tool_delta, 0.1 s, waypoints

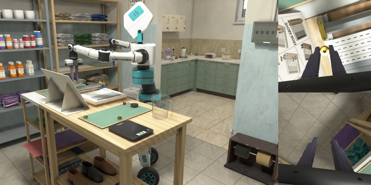R -276 395 2490, 0 100 0, -24 0 -97, 38. L -514 410 1862, 0 100 -1, 80 1 59, 23. Base. Camera 572, 0 26 96, 100 -1 0

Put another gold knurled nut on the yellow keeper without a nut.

R500500500500501500500 L499500499500500499490 B500500484
